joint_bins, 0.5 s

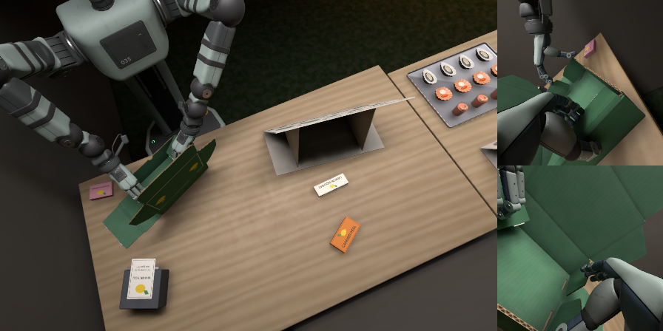R joints 140 15 -4 130 -8 30 -26, 471 -226 867, 8 1 -100, 99 14 9, 81, tips 14 -31 89, 18 91 104, 4 93 105, -11 92 101. L joints 117 14 41 110 5 2 -70, 434 -35 846, 2 -4 -100, -28 96 -5, 48, tips 12 -9 104, 17 -70 106, 3 -70 104, -10 -68 102. Torso joints 685. Base. Camera 928 -10 1732, -33 15 -93, 54 84 -6

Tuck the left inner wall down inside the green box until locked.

132 140 119 116 106 98 79 255 128 136 135 128 116 130 128 117 128 128 119 129 128 128 128 128 128 128 128 153 128 128 128 128 128 128 128 128 128 128 128 128 128 128 128 128
